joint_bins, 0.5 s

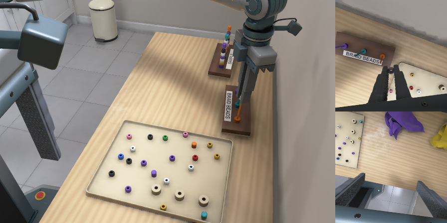R joints 119 57 -89 115 -64 106 -118, 479 -312 369, 0 0 -100, 0 -100 0, 128. L joints 91 24 -88 65 -90 92 -116, 757 189 151, 0 -1 -100, 40 -92 1, 14. Torso joints 759. Base. Camera 669 -450 655, -13 72 -68, 98 18 0

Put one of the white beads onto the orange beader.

128 128 128 128 128 128 128 255 129 131 128 121 128 130 116 0 128 128 128 128
